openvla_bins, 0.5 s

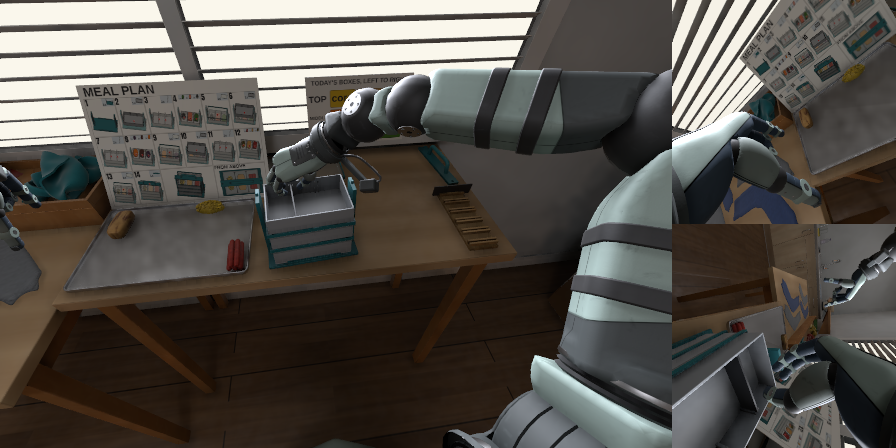R -82 -69 523, -21 28 94, -94 19 -27, 19, tips 12 23 104, 20 55 105, 5 55 105, -8 34 55. L -442 -5 398, -1 70 71, 43 64 -63, 54, tips 12 6 104, 13 -83 106, 5 -36 62, -8 -34 55. Base. Head -20 46. Camera 513, 0 -70 -72

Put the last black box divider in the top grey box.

128 121 121 128 128 128 60 128 128 128 128 128 128 128 128 128 128 128 128 128 128 128 128 128 128 170 128 128 128 128 128 128 128 128 128 128 128 128 128 128 128 128 128
